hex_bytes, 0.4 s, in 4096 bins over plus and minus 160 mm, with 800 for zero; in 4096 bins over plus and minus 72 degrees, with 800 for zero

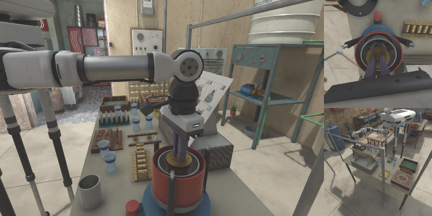R 50 259 355, 0 100 0, -45 0 89, 12. Base. Camera 471, 1 35 94, 100 -2 0

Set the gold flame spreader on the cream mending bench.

7F8806749800800800FFF800800800
